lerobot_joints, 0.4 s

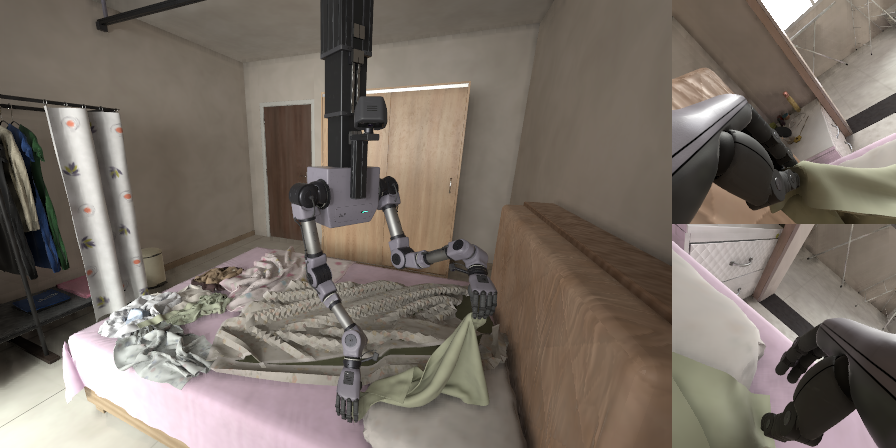R joints 1 -7 58 -50 -41 81, 443 -256 523, 4 5 -100, 68 -74 -1, 43, tips 15 18 125, 23 76 126, 5 76 125, -13 76 122, -34 77 109. L joints 24 -4 96 35 -77 -41, 614 114 852, 24 -25 -94, -64 69 -35, 0, tips 15 -36 123, 21 -49 125, 5 -46 125, -11 -47 122, -28 -49 109. Torso joints 381. Base. Camera 1034 -746 1380, -80 55 -25, 56 83 1
{"right_j1.pos": 1.3, "right_j2.pos": -7.4, "right_j3.pos": 58.2, "right_j4.pos": -50.4, "right_j5.pos": -40.9, "right_j6.pos": 81.1, "right_grip.pos": 45, "right_thumb_x.pos": 15.0, "right_thumb_y.pos": 18.0, "right_thumb_z.pos": 124.5, "right_index_x.pos": 23.1, "right_index_y.pos": 76.1, "right_index_z.pos": 125.6, "right_middle_x.pos": 5.0, "right_middle_y.pos": 76.1, "right_middle_z.pos": 125.2, "right_ring_x.pos": -13.4, "right_ring_y.pos": 76.0, "right_ring_z.pos": 121.8, "right_little_x.pos": -34.3, "right_little_y.pos": 77.0, "right_little_z.pos": 109.4, "left_j1.pos": 24.4, "left_j2.pos": -4.5, "left_j3.pos": 95.8, "left_j4.pos": 34.8, "left_j5.pos": -77.3, "left_j6.pos": -41.3, "left_grip.pos": 0, "left_thumb_x.pos": 15.2, "left_thumb_y.pos": -35.6, "left_thumb_z.pos": 123.3, "left_index_x.pos": 20.5, "left_index_y.pos": -48.9, "left_index_z.pos": 125.1, "left_middle_x.pos": 5.0, "left_middle_y.pos": -45.7, "left_middle_z.pos": 124.9, "left_ring_x.pos": -10.7, "left_ring_y.pos": -46.9, "left_ring_z.pos": 121.8, "left_little_x.pos": -28.4, "left_little_y.pos": -48.8, "left_little_z.pos": 108.8, "t1.pos": 381.1, "forward.pos": 0.0, "left.pos": 0.0, "turn_left.pos": 0.0}

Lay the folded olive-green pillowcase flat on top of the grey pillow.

{"right_j1.pos": 5.8, "right_j2.pos": -7.4, "right_j3.pos": 47.1, "right_j4.pos": -56.7, "right_j5.pos": -40.5, "right_j6.pos": 90.5, "right_grip.pos": 45, "right_thumb_x.pos": 15.1, "right_thumb_y.pos": 17.2, "right_thumb_z.pos": 124.5, "right_index_x.pos": 23.3, "right_index_y.pos": 75.9, "right_index_z.pos": 125.6, "right_middle_x.pos": 5.0, "right_middle_y.pos": 76.3, "right_middle_z.pos": 125.3, "right_ring_x.pos": -13.6, "right_ring_y.pos": 76.2, "right_ring_z.pos": 121.8, "right_little_x.pos": -34.7, "right_little_y.pos": 77.4, "right_little_z.pos": 109.5, "left_j1.pos": 24.4, "left_j2.pos": -4.4, "left_j3.pos": 95.8, "left_j4.pos": 34.9, "left_j5.pos": -77.3, "left_j6.pos": -41.2, "left_grip.pos": 0, "left_thumb_x.pos": 18.6, "left_thumb_y.pos": -66.0, "left_thumb_z.pos": 109.2, "left_index_x.pos": 18.5, "left_index_y.pos": -29.1, "left_index_z.pos": 114.9, "left_middle_x.pos": 5.0, "left_middle_y.pos": -38.0, "left_middle_z.pos": 119.9, "left_ring_x.pos": -11.2, "left_ring_y.pos": -47.6, "left_ring_z.pos": 121.7, "left_little_x.pos": -28.7, "left_little_y.pos": -48.9, "left_little_z.pos": 109.7, "t1.pos": 381.2, "forward.pos": 0.1, "left.pos": -0.1, "turn_left.pos": 0.0}
